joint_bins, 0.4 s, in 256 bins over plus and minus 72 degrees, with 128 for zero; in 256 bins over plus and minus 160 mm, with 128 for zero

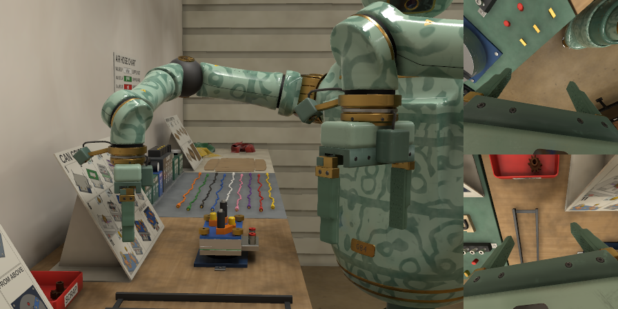R joints 110 37 -116 88 -104 86 -136, 532 -226 138, 1 0 -100, -37 -93 -1, 110. L joints 105 56 -88 116 138 -119 13, 423 254 233, 1 1 -100, -100 -3 -1, 108. Torso joints 354. Base. Camera 866 659 384, -53 -84 -12, -84 54 0

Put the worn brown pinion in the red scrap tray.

done
